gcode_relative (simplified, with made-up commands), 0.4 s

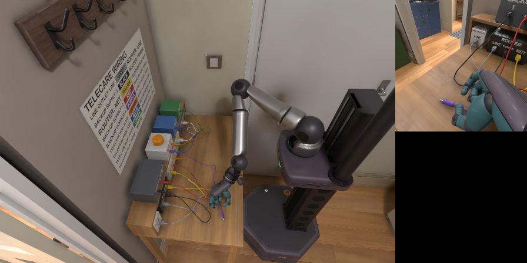R 408 240 832, -16 49 -86, 95 31 0, 9, tips 18 30 106, 18 64 108, 6 43 74, -10 40 66, -22 39 60. Base. Camera 394 685 1845, 14 -67 -73, -99 -13 -6

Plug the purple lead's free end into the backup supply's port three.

G91 G1 X-5.8 Y21.0 Z-31.5 A0.0 B0.0 C-0.5 S9.2
